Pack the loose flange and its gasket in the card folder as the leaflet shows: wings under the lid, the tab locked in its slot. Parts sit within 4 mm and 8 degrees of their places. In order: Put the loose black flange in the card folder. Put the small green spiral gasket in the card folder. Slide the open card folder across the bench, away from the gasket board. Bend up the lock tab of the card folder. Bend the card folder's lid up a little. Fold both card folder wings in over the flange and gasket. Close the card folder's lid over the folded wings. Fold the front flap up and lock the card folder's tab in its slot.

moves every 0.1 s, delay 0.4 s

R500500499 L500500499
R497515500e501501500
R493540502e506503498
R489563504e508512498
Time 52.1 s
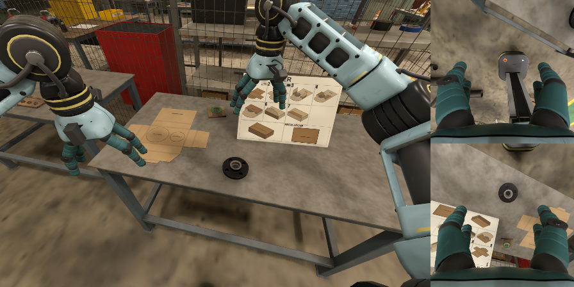C544 R531567357500600499401500483112t519434631i519566631m481566631r481434631e582544308 L443573311500600501598499518112t519566631i519434631m481434631r481566631e391552268

R487577505
R485583505
R483584504
R483581502
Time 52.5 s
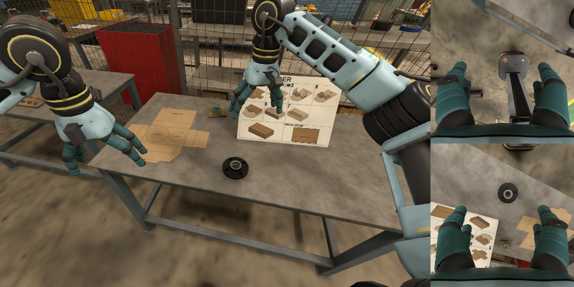C544 R530573358500600499401500483112t519434631i519566631m481566631r481434631e583544308 L443573311500600501598499518112t519566631i519434631m481434631r481566631e391552269

R485577502
R488571501
R492565500
R495550499
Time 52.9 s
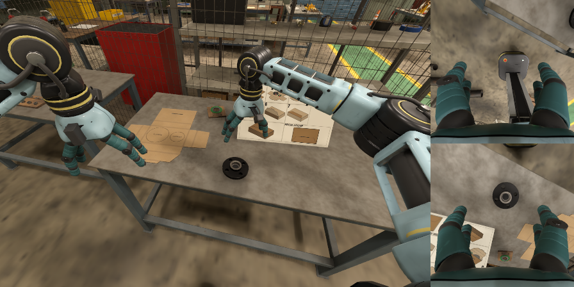C544 R525598360500600498401500483112t519434631i519566631m481566631r481434631e583552308 L443573311500600501598500518112t519566631i519434631m481434631r481566631e391552268

R498531498
hold
R500505499
hold
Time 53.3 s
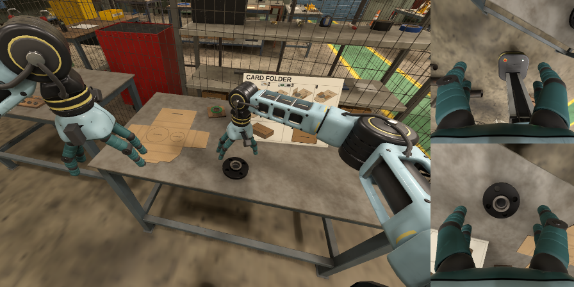C544 R522621360500600498401500483112t519434631i519566631m481566631r481434631e580561309 L443573311500600501598499518112t519566631i519434631m481434631r481566631e391552268

hold
hold
hold
hold
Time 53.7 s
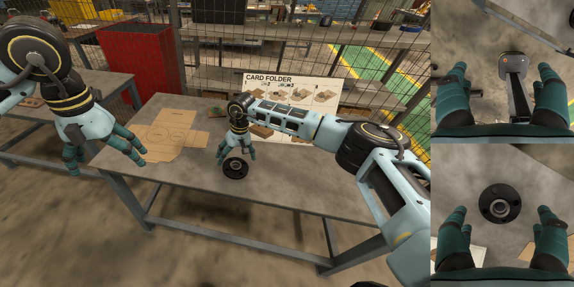C544 R521626360500600499401500483112t519434631i519566631m481566631r481434631e579564309 L443573311500600501598499518112t519566631i519434631m481434631r481566631e391552268

hold
hold
hold
R501499498
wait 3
R500499499
hold
hold
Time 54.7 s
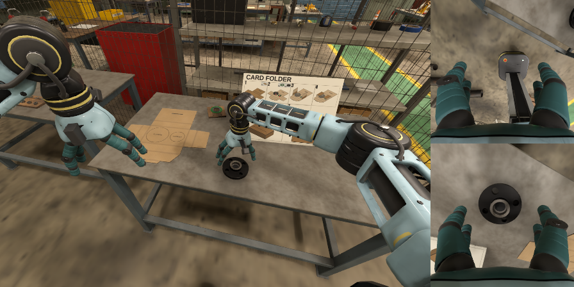C544 R521626360500600499401500483112t519434631i519566631m481566631r481434631e579564309 L443573311500600501598499518112t519566631i519434631m481434631r481566631e391552268

R502514499
R504528500
R505538501
R504539501
R502533500501500500500
R500526499
R500516499
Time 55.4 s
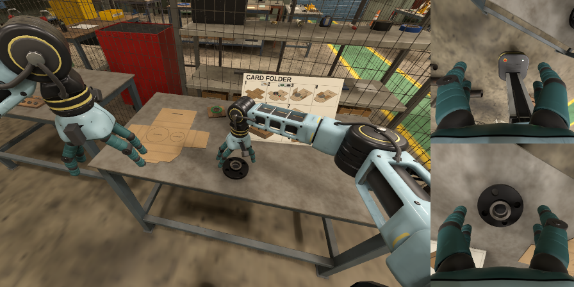C544 R522631360500600499401500483112t519434631i519566631m481566631r481434631e579566309 L443573311500600501598499518112t519566631i519434631m481434631r481566631e391552269

hold
hold
hold
hold
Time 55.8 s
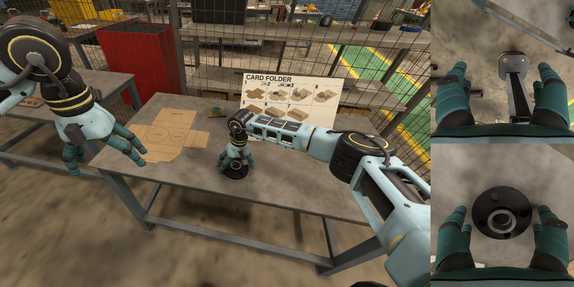C544 R522641361500600499401500483112t519434631i519566631m481566631r481434631e577570308 L443573311500600501598499518112t519566631i519434631m481434631r481566631e391552268

Rt500506500i500494500m500494500r500506500
Rt500512500i500488500m500488500r500512500
Rt500511500i500489500m500489500r500511500
Rt500511500i500489500m500489500r500511500
Rt500505501i500493502m500492502r500508502
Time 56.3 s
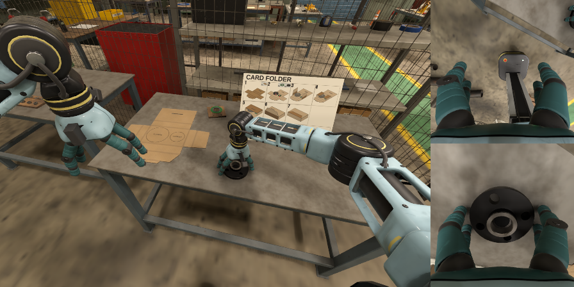C544 R522643361500600499401500483112t519434631i519566631m481566631r481434631e577571308 L443573311500600501598499518112t519566631i519434631m481434631r481566631e391552268

Rt500518503i500472503m500472503r500527503 L500499498
Rt500531501i500453498m500453498r500546498
Rt500535500i500448495m500448495r500552495
Rt500534499
hold
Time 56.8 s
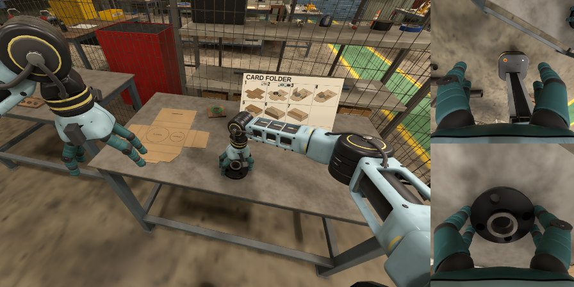C544 R522643361500600499401500483097t519444631i519557631m481557631r481443631e577571308 L443573311500600501598500518112t519566631i519434631m481434631r481566631e391552268

hold
R500487499i500448494
R502475498
R506462496500498500500
R513456492500494500500
R524459485500484500500
R535469480500473500500
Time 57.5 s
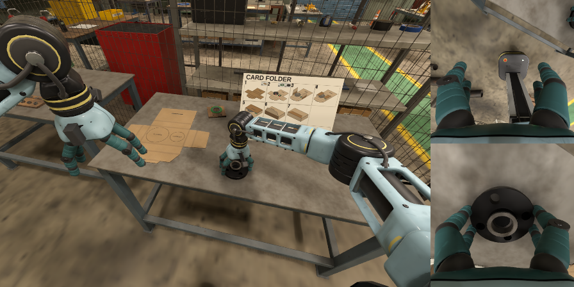C544 R522642360500600499401500483094t519445631i519555632m481555632r481445632e577571308 L443573311500600501598500518112t519566631i519434631m481434631r481566631e391552268

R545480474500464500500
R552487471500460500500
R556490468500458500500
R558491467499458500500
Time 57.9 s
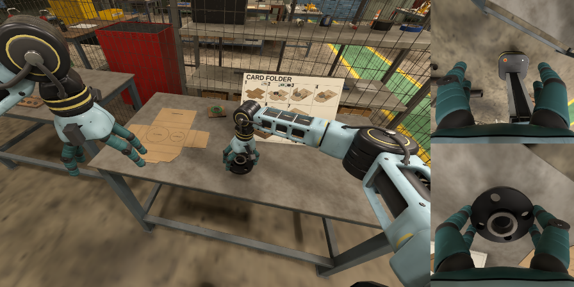C544 R527631358500600499403500474094t520445631i519556632m481555632r481445632e583567307 L443573311500600501598499518112t519566631i519434631m481434631r481566631e391552268

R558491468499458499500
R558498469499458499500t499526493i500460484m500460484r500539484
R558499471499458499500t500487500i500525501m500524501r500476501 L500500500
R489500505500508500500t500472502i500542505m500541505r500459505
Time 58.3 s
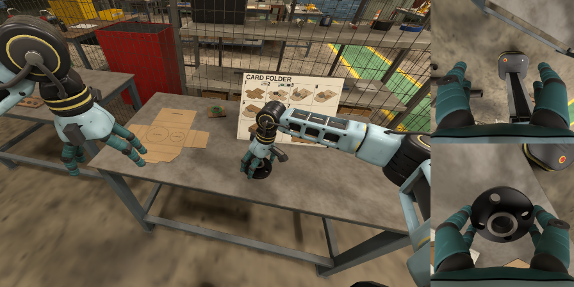C544 R542627349500600500423500437092t520447631i519555632m481555632r481446632e598564299 L443573311500600501598499518112t519566631i519434631m481434631r481566631e391552268

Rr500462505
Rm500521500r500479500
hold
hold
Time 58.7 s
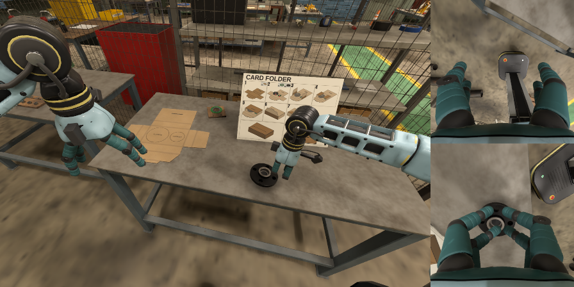C544 R560626341500600500457500410029t519472630i519517629m481518629r481482629e612561287 L443573311500600501598499518112t519566631i519434631m481434631r481566631e391552269

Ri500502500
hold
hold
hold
